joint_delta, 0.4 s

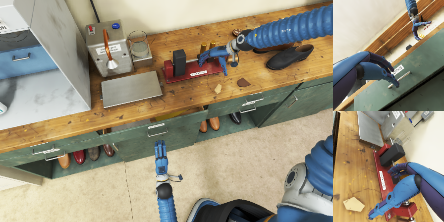R joints 8 147 -35 117 -1 14 134, 541 -647 969, 0 0 -100, 100 0 0, 116, tips 15 -27 139, 23 111 142, 6 111 142, -11 111 137. L joints 21 10 -45 108 0 9 18, 612 -220 741, 60 -78 -17, -10 13 -99, 30, tips 15 -19 144, 23 -64 142, 6 -64 142, -10 -64 137. Torso joints 230. Camera 393 52 1717, 27 -42 -87, -86 -51 -2

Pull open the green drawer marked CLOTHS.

R501501500501500500500500 L531448501430495513491499t500500500i500500500m501500500r500500500
